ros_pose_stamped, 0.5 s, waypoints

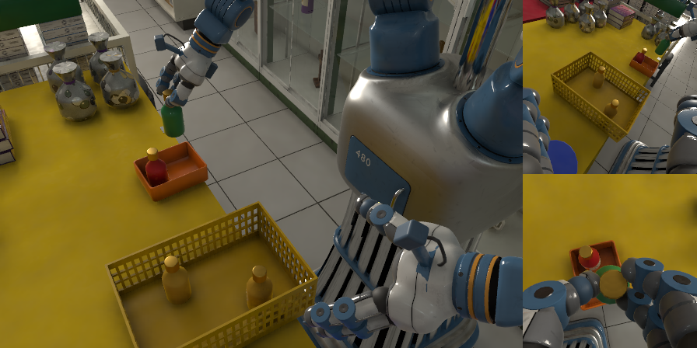R 485 -311 215, 59 -15 -79, -24 -97 1, 13, tips 0 -18 115, 16 19 117, -16 16 117. L 482 264 325, 41 -81 -42, -77 -55 31, 115, tips 0 72 116, 15 -71 117, -15 -71 117. Camera 705 465 726, -35 -63 -69, -87 49 0
right_pose: {position: {x: 0.4850, y: -0.3111, z: 0.2152}, orientation: {x: 0.940, y: -0.115, z: 0.318, w: 0.042}}
right_gripper: {position: 0.0134}
right_thumb: {thumb_x: 0.0000, thumb_y: -0.0185, thumb_z: 0.1151}
right_index: {index_x: 0.0160, index_y: 0.0185, index_z: 0.1168}
right_middle: {middle_x: -0.0160, middle_y: 0.0165, middle_z: 0.1171}
left_pose: {position: {x: 0.4824, y: 0.2638, z: 0.3249}, orientation: {x: 0.783, y: -0.310, z: 0.405, w: 0.357}}
left_gripper: {position: 0.1146}
left_thumb: {thumb_x: 0.0000, thumb_y: 0.0720, thumb_z: 0.1156}
left_index: {index_x: 0.0152, index_y: -0.0707, index_z: 0.1173}
left_middle: {middle_x: -0.0152, middle_y: -0.0707, middle_z: 0.1173}

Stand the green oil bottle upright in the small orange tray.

right_pose: {position: {x: 0.4846, y: -0.3107, z: 0.1344}, orientation: {x: 0.942, y: -0.114, z: 0.312, w: 0.045}}
right_gripper: {position: 0.0000}
right_thumb: {thumb_x: 0.0000, thumb_y: -0.0097, thumb_z: 0.1104}
right_index: {index_x: 0.0110, index_y: 0.0105, index_z: 0.1128}
right_middle: {middle_x: -0.0109, middle_y: 0.0085, middle_z: 0.1131}
left_pose: {position: {x: 0.4824, y: 0.2639, z: 0.3248}, orientation: {x: 0.783, y: -0.310, z: 0.405, w: 0.356}}
